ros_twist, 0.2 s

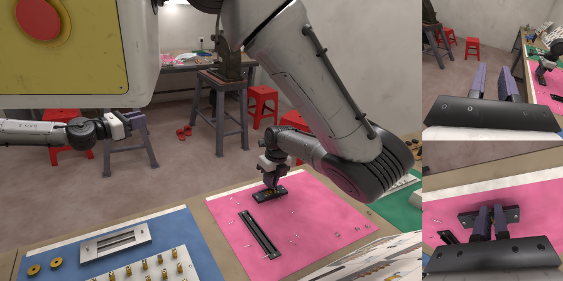R 254 -469 36, 1 1 -100, 32 -95 0, 10. L 372 -43 221, 55 -83 0, -83 -55 0, 24. Base. Camera -339 -189 554, 86 -11 -51, -10 -99 3

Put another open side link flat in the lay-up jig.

right_twist: {linear: {x: -0.001, y: -0.002, z: 0.014}, angular: {x: 0.07, y: -0.30, z: 0.00}}
right_gripper: {position: 0.009}
left_twist: {linear: {x: 0.000, y: 0.000, z: 0.000}, angular: {x: 0.00, y: 0.00, z: 0.00}}
left_gripper: {position: 0.024}
cmd_vel: {linear: {x: 0.000, y: 0.000}, angular: {z: 0.00}}
